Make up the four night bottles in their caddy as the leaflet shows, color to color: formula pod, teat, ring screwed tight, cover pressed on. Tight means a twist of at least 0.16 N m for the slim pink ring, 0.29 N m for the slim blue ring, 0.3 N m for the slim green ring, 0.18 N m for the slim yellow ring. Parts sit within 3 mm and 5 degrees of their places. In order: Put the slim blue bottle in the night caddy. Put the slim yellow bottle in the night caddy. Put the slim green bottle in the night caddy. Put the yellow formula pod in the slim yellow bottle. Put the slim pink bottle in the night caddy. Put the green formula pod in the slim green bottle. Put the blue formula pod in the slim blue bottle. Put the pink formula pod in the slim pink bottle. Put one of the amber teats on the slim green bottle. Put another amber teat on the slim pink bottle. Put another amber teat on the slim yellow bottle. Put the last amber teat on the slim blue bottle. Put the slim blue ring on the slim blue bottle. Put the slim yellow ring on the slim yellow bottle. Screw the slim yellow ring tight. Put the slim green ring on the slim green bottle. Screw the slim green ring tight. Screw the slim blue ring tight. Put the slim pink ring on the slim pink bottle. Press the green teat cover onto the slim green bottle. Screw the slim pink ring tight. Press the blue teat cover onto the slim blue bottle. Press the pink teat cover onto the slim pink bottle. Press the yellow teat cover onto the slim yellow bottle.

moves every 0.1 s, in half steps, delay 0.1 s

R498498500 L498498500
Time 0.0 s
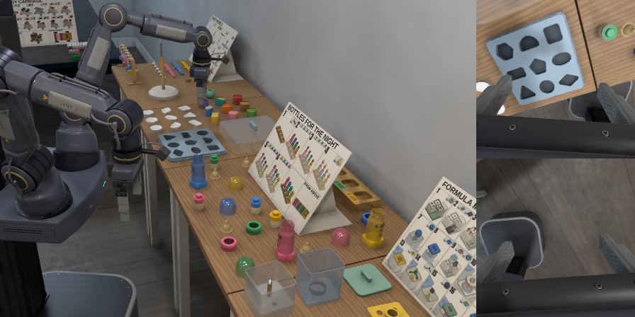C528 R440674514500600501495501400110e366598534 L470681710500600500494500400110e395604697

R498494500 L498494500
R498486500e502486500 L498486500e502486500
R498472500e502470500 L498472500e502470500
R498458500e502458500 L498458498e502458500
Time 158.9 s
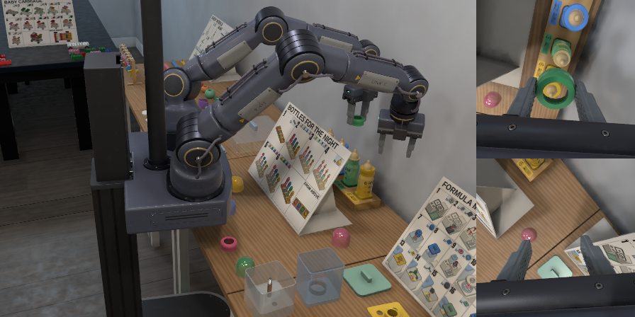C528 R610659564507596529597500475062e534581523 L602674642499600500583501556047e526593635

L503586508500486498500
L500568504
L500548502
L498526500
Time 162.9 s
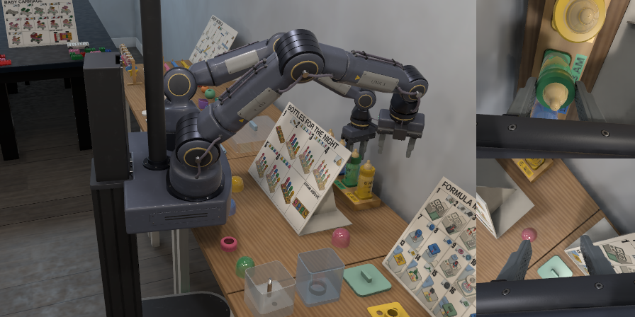C528 R610659564507596529597500475062e534581523 L605708644499600501408499461047e535614654

L500508498498604498500
L498508498498594498500
L498508498498568498514
L500508498498532498513
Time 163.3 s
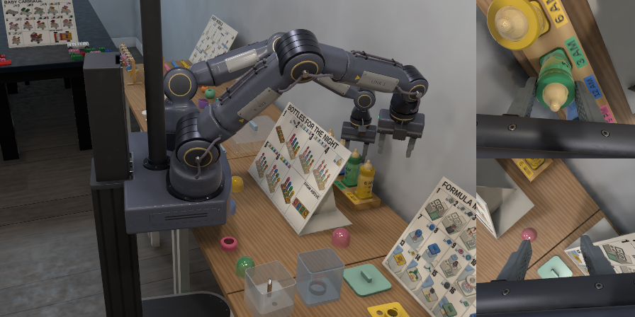C528 R610659564507596529597500475062e534581523 L605708644499600501405499530047e535616657

hold
hold
hold
hold
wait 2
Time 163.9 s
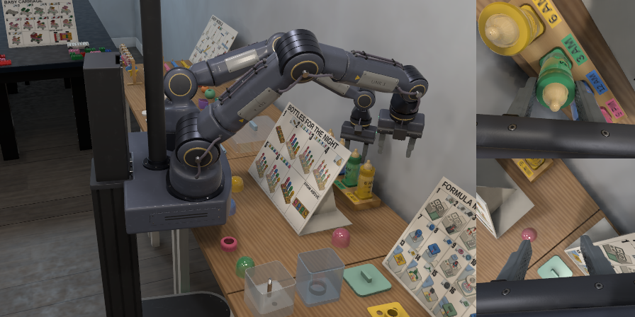C528 R610659564507596529597500475062e534581523 L605708644499600501407499537047e535616658

hold
hold
L496496500500484498500
L496496500500454500500
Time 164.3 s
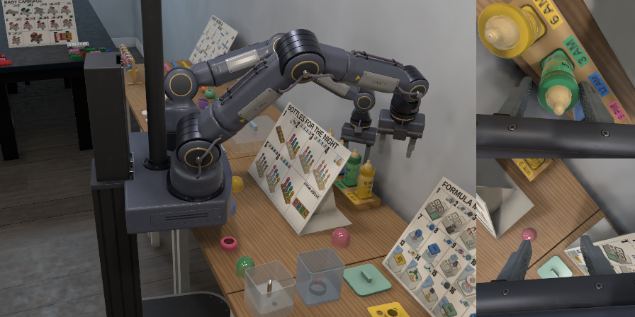C528 R610659564507596529597500475062e534581523 L605709643500600500407500538060e535617658

L496496502500424500500
L498496500500402500500
L498498502500390500500
L498498502500390500500
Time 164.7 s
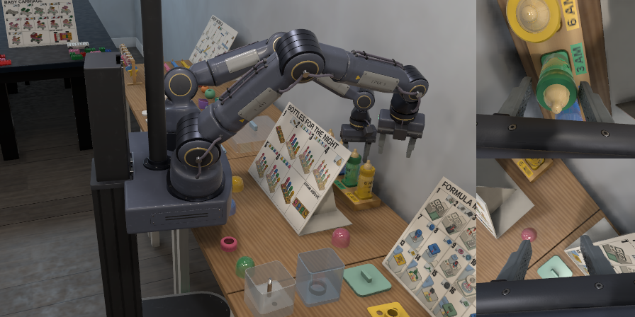C528 R610659564507596529597500475062e534581523 L605709644500600500401500489060e535615656

L498498500500390500500
L496498500500386500500
L496498500500388500500
L496498500500390500500
